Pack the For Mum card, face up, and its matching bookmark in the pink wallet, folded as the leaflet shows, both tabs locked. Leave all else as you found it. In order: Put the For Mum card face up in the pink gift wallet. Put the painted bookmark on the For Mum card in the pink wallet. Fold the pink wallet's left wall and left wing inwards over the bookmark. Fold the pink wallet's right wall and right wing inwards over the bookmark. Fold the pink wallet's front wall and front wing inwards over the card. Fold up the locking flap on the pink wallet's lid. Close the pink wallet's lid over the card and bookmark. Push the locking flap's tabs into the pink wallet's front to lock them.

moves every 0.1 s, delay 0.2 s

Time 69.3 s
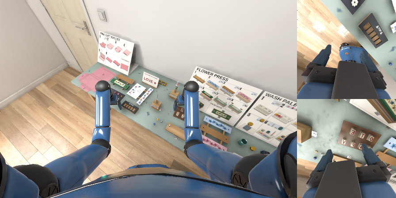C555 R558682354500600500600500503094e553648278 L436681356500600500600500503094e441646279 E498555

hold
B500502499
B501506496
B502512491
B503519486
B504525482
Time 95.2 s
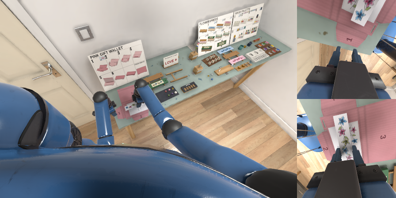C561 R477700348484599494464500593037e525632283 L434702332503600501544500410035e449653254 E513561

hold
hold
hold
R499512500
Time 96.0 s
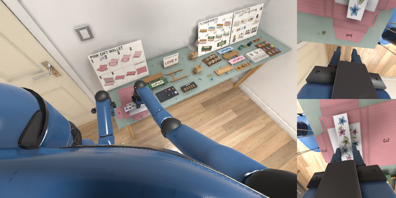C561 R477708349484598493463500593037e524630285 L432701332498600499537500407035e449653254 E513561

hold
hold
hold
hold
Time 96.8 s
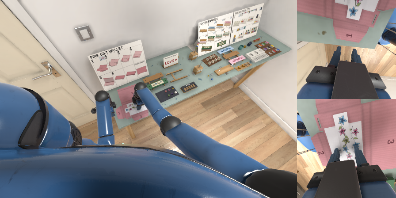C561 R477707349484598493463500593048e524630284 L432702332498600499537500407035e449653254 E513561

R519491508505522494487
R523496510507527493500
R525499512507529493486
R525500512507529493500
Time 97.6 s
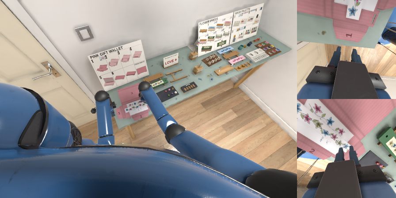C561 R497702358506598517534482592020e530637277 L432701331498600499536500407035e449653254 E513561

R526500510507529493494
R526499510507529493500
R527499509507529493493
R526499508507528493500
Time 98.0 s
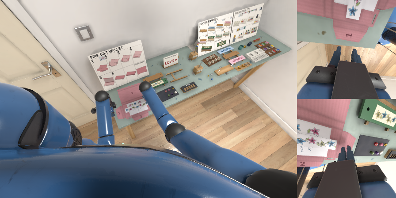C561 R510702363528594520571466561000e529636280 L432701331498600499536500407035e449653254 E513561

R522499507506525493500
R514498505504516496500
R506499501502507498500
hold
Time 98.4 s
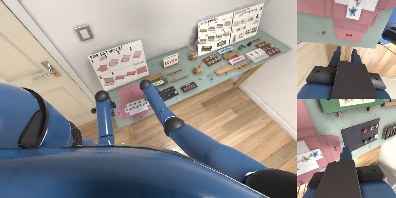C561 R518701365540590516583456534000e528631285 L432701331498600499536500407035e449653254 E513561

hold
R500513499500500500500 L500515499
R501525499 L499529499
R500522500 L499525500
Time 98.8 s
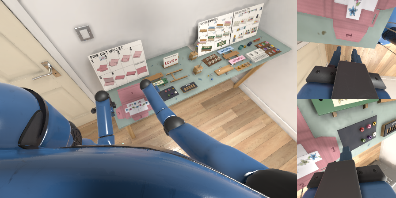C561 R519706365541590516583456533000e527631286 L432706331498600499536500407035e449653254 E513561

R499513501500500502500 L500513500
R497507499497500508500 L501505500
R495502498494500514500
R494502497493500517500
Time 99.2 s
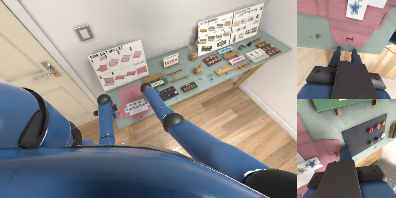C561 R518711365537592514586461534000e528629289 L432711331498600499536500407035e449653253 E513561

R494502498493500518500
R495502498493500518500 L502501501
R496502498494500516500 L503501501
R498501499496500510500 L504501501
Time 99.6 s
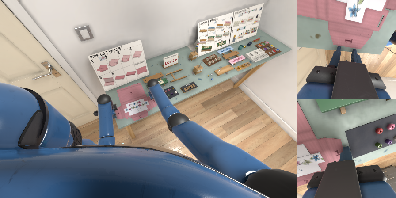C561 R516711364511599504593489536000e534630289 L432711332498600499536500407035e449653254 E513561

L505501502
L505501502
hold
hold
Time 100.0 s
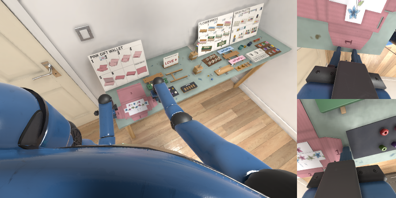C561 R516711364502600501593497536000e536630290 L433711332497600499536500407035e449653254 E513561

L503499501
R497501499 L503497501
L503494502
L504493502
L505491502
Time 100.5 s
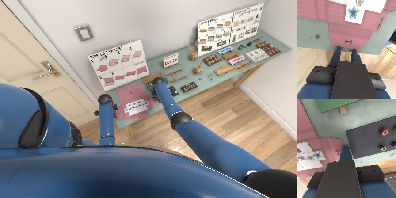C561 R516711364502600501593497536000e536630290 L433711332497600499536500407035e449653254 E513561

L506490503
L507490503
L507491503
L507493503
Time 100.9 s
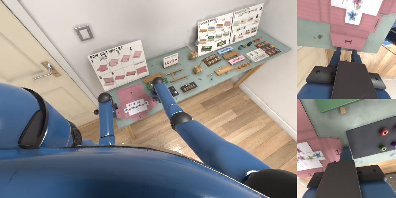C561 R516711364502600501593497536000e536630290 L434707332497600499536500407035e448653254 E513561

L508495504
R498501499 L512499505
L516504507
L516507507
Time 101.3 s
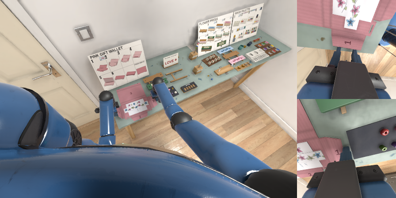C561 R515711364502600501593498536000e536630290 L438704334498600499536500407035e448653255 E513561

L514508505
L510507503
L505506503
L497505500
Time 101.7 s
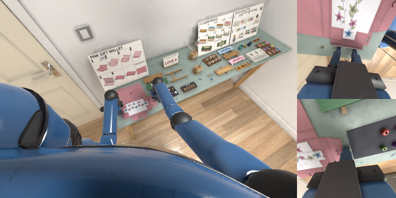C561 R515711364502600501593498536000e536630290 L444707336498600499536500407035e448653257 E513561

L489504496
L487505495
L488506496
L494505497
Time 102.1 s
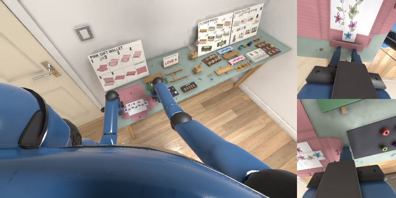C561 R515711364502600501593498536000e536630290 L441709335498600499536500407035e448653256 E513561

L501503500
L505501502
L506500503
L505498502
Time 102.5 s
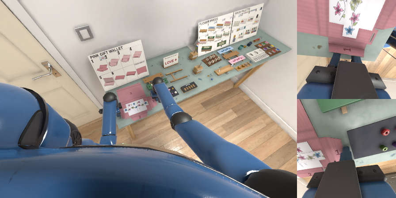C561 R515711364502600501593498536000e536630290 L441711335498600499536500407035e448653256 E513561

L505495502
L506493502
L507494503
L510497505
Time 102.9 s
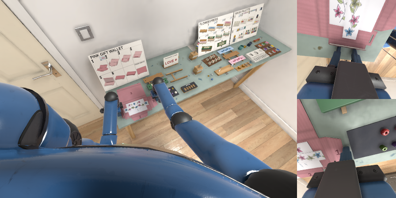C561 R516711364502600501593498536000e536630290 L442710335497600499536500407035e448653256 E513561

L512500505
L512502505
L510502504
L506501503
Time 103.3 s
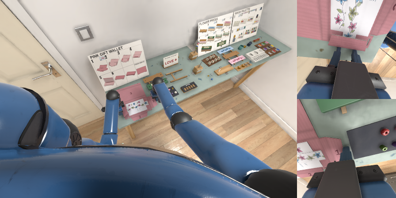C561 R515711364502600501593498536000e536630290 L446709337498600499536500407035e448653258 E513561

L502500501
L499495500
L498492499
L494493497
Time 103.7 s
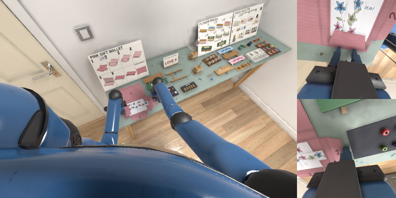C561 R515711364502600501593498536000e536630290 L448709338498600499536500407035e448653258 E513561

L490495495
L488501495
R499501499 L489507496
R497501498 L494512499
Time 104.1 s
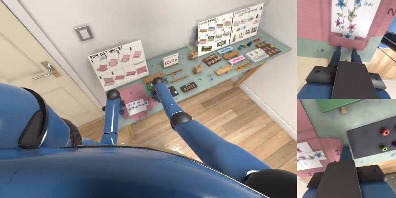C561 R515711364502600501593498536000e536630290 L445706336498600499536500407035e448653257 E513561

R495501498 L500513501
R494501497 L504508502
R494501497 L506503502
R496501498 L504501501
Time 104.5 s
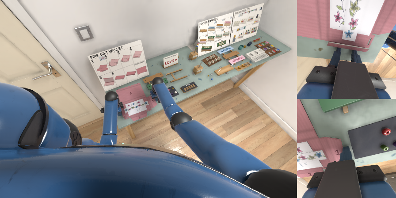C561 R514711364502600501593498536000e535630290 L443711336498600499536500407035e448653257 E513561

hold
hold
hold
R496499498
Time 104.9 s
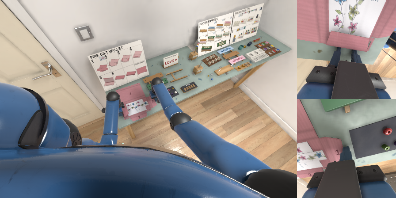C561 R514711364503600501593497536000e535630290 L444711336497600499536500407035e448653257 E513561

R496496498
R496494498
R496493497 L503500500
R495492495 L504500499
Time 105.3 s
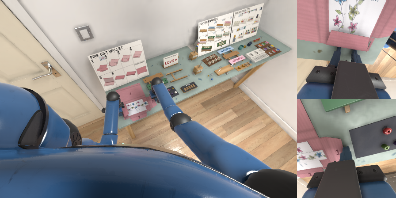C561 R514710363503600501593497536000e535631289 L444711336497600499536500407035e448653257 E513561

R494491494 L504500498
R493491493 L504500498
R493492492 L504500498
R493495492 L504501498
